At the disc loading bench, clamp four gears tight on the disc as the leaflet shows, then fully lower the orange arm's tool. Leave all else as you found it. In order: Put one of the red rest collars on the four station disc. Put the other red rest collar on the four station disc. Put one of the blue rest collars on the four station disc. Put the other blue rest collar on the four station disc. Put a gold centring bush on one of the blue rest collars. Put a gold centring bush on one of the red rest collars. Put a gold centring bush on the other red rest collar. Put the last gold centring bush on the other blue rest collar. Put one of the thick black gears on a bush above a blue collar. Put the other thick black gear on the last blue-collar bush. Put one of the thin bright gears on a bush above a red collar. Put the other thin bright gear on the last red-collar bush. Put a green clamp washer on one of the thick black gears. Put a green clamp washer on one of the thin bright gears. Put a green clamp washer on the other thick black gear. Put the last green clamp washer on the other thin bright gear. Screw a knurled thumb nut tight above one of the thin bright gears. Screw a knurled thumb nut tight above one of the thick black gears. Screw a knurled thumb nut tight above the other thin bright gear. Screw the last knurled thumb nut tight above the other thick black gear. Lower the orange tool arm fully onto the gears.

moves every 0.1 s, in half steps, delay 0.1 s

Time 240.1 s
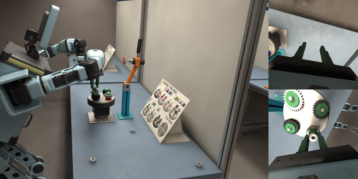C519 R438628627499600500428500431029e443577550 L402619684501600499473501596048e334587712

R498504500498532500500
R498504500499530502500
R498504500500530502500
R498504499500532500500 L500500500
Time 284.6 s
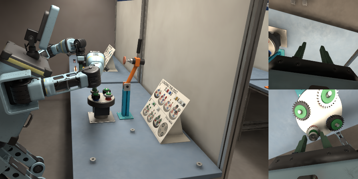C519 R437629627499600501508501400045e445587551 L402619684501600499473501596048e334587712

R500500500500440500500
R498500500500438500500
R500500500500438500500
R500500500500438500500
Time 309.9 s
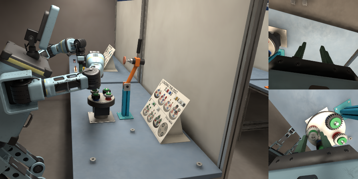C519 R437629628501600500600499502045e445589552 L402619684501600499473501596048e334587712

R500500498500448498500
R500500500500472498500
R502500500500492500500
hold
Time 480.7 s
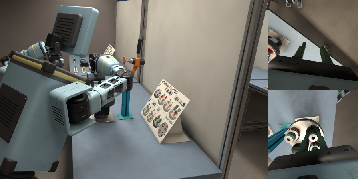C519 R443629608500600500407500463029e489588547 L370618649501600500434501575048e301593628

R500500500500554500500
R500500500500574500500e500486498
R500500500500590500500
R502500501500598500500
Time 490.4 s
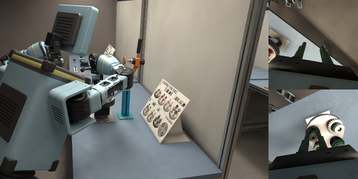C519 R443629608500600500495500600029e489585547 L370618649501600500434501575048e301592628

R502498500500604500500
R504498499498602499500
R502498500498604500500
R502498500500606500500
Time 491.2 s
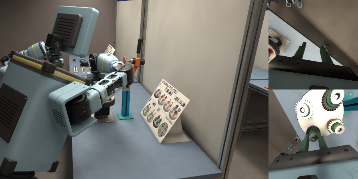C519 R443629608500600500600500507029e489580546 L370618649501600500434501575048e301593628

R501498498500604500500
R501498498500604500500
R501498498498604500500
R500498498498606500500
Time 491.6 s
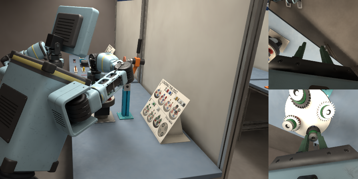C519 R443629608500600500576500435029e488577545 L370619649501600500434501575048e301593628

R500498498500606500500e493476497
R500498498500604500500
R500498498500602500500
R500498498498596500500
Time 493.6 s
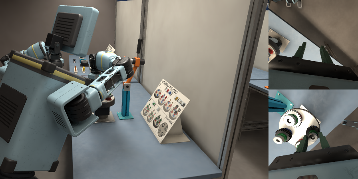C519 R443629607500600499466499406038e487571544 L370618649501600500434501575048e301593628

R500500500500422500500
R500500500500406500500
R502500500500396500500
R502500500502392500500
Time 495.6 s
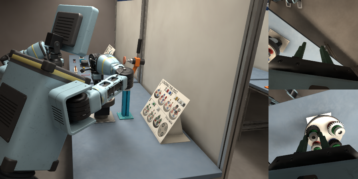C519 R443629608500600500462500592038e489585547 L370618649501600500434501575048e301592628

R500500500500392500500
R500500500500390500500
R500500500500390500500
R500500500500396500500
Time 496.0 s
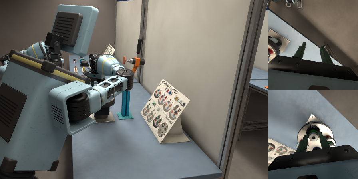C519 R443629607500600500406500535038e489587547 L370618649501600500434501575048e301592628

R500500500500402500500
R498500500500420500500
R500500500500440500500
R500500500500464500500
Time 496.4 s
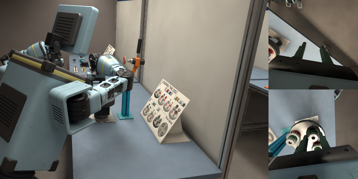C519 R443629607500600500404500471038e489588547 L370618649501600500434501575048e301592628

hold
hold
R500500502500500500462
hold
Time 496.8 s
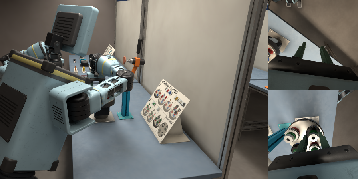C519 R443629607500600500408499461038e489588547 L370618649501600500434501575048e301592628

R500500500
hold
hold
R500500500500514500500
R500500500500532498500
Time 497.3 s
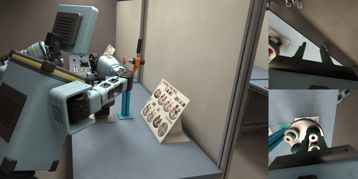C519 R443629608499600500408499460029e489588547 L370618649501600500434501575048e301592628

R500500500500554498500
R500500500500576500500
R500500500500590500500
R502500500500598498500
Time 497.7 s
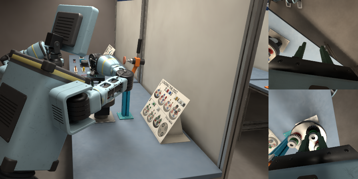C519 R443629608499600500400499498029e489588547 L370618649501600500434501575048e301592628

R500500502500602498500e500488498
R500500502500604498500
R500500502500604498500
R502500501500604500500
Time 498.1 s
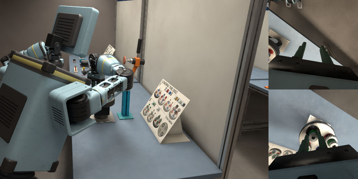C519 R443629608500600500425500567029e489586547 L369619649501600500434501575048e301593628

R502500501500606500500
R502500500500606498500
R502500500500604498500
R502498500500604500500
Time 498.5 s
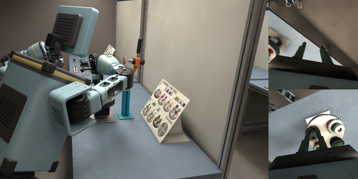C519 R443629608500600500494500600029e489585547 L369618649501600500434501575048e301593628

R502498500500604500500
R502498500500604500500
R501498498498604500500e497482497
R501498498498604500500
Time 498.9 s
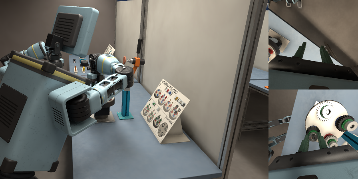C519 R443629608500600500566500576029e489583546 L370619649501600500434501575048e301593628

R501498498500604500500
R501498498498604500500
R501498498498604500500
R501498498500604500500
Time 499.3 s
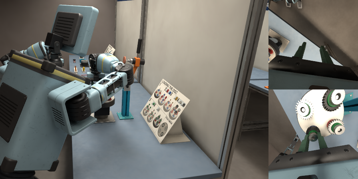C519 R443629608500600500600500508029e489580546 L370619649501600500434501575048e301592628

R501498498500604500500
R501498498498604500500
R501498498498604500500
R500498498500606500500
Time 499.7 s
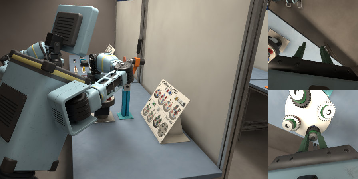C519 R443629608500600500577500436029e488577545 L370619649501600500434501575048e301592628

R500498498500604500500
R500498498500604500500e493474496
R500498500500598500500
R500498500498592500500
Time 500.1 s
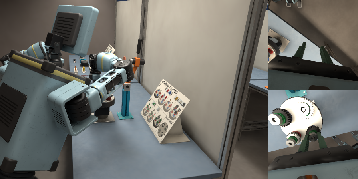C519 R443629608500600500510500400029e488574545 L370619649501600500434501575048e301593628

R500498500498576500500
R500498500500558500500
R500498500500534500500
hold
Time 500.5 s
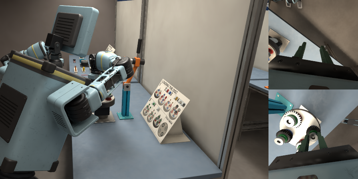C519 R443629608500600500454500411029e487571544 L370618649501600500434501575048e301593628

hold
R500498500500500500515
R500498500500500500509
hold
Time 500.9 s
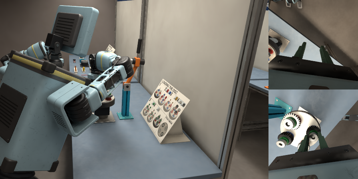C519 R443629608500600500449500414038e487570544 L370618649501600500434501575048e301593628

R500500500498490500500
R500500500498478500500
R500500500500466500500
R500502500502458500500
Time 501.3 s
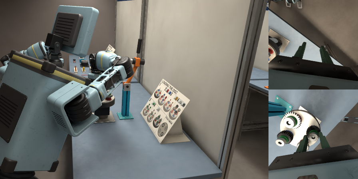C519 R443629608499600499456499410038e486571544 L370618649501600500434501575048e301593628

R500502500500440500500
R500500500500420500500
R500500500500406500500
R500500500500396500500
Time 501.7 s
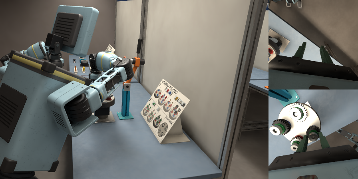C519 R443629608499600500499500400038e487573545 L370618649501600500434501575048e301593628

R500500500500392500500
R500500498500392500500
R500500498500392500500
R500500500500390500500
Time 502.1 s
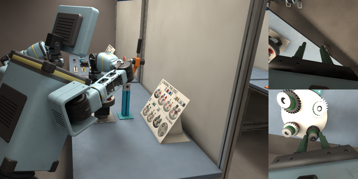C519 R443629607500600499570500429038e488577545 L370618649501600500434501575048e301593628

R500500500502390500500
R500500500500392502500
R500500500500392500500
R500500500500390500500
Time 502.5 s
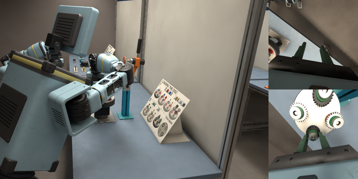C519 R443629607500600500600500502038e489580546 L370618649501600500434501575048e301593628

R500500500500390500500
R500500502500392500500
R500500502500392500500
R500500500500392500500
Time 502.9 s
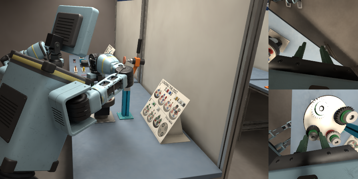C519 R443629608500600500567500575038e489583546 L370618649501600500434501575048e301593628

R500502500500390500500e502506500
R500500500500390500500
R500500500500390500500
R500500500500390500500
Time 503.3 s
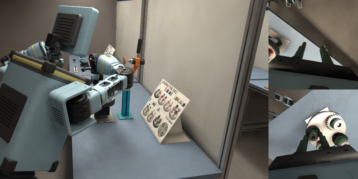C519 R443629608500600500492500600038e489584547 L370619649501600500434501575048e301593628

R500500500500390500500
R500500500498392500500
R500500500498392500500
R500500500500392500500
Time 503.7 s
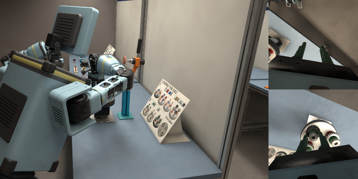C519 R443629608500600500421500562038e489586547 L370618649501600500434501575048e301593628

R500500500500394500500
R500500500500402500500
R498500500500420500500
R498500500500440500500
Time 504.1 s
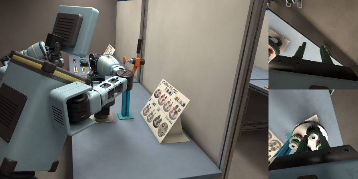C519 R443629608500600500401500490038e489588547 L370618649501600500434501575048e301593628

R500500500500466500500
R500500500500486500500
hold
R500500500500500500462
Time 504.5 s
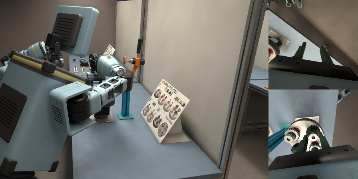C519 R443629608500600500408500461038e489588548 L370618649501600500434501575048e301593628

hold
hold
hold
R500500500500502500500
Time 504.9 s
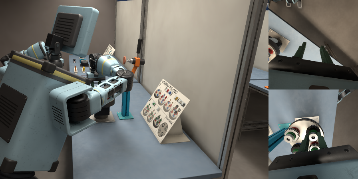C519 R443629608500600500408500461029e489588548 L370618649501600500434501575048e301593628

R500500500500514500500
R500500500500532500500
R500500500500554500500
R500500500500574500500
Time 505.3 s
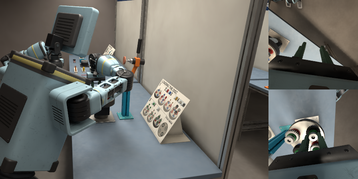C519 R443629608500600500404500472029e489588548 L370618649501600500434501575048e301593628

R500500500500590500500e500488498
R502500500500598500500
R502500500500602500500
R502500500500604500500
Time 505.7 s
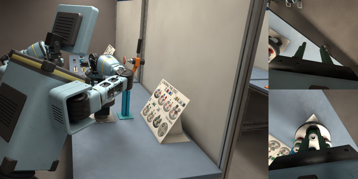C519 R443629608500600500406500534029e489586547 L370618649501600500434501575048e301592628

R500500500500606500500
R500500500500604500500
R500500500500604500500
R500500500500604500500
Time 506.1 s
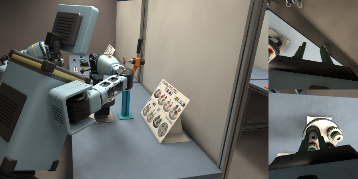C519 R443629608500600500457500590029e489585547 L370619649501600500434501575048e301592628

R500500500500604500500
R500500500500604500500e500484498
R500500500500604500500
R500500500500604500500
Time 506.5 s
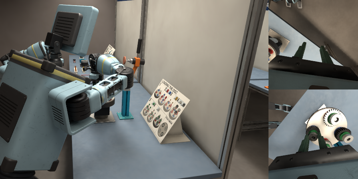C519 R443629608500600500532500595029e489583547 L370619649501600500434501575048e301592628

R502500500500604500500
R502500500498606500500
R502500500498606500500
R500500500500492500500
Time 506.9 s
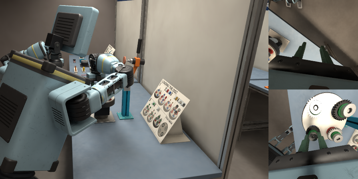C519 R443629608500600500589500545029e489581546 L369618649501600500434501575048e301593628

R500500500502446500500
hold
R500500500
hold
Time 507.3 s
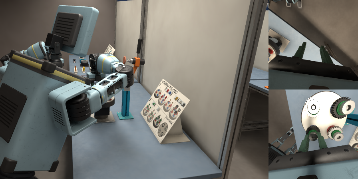C519 R443629608500600500588500548029e489582546 L370619649501600500434501575048e301593628

hold
R500500500500504500500
R500500500500510500500
R500500500500518500500
R500500500500522500500
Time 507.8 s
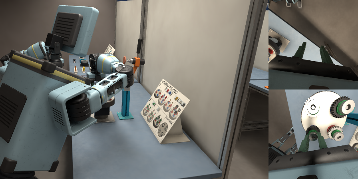C519 R443629607500600500589500546029e489582546 L370618649501600500434501575048e301593628

R500500500500528500500
R502500500500532500500
R502500500500534500500
R502500500500536500500
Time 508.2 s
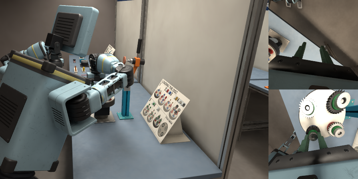C519 R443629607500600500596500529029e489581546 L370618649501600500434501575048e301593628

R500500502500534500500
R500500502500532500500
R502500501500528500500
R502500500500526500500
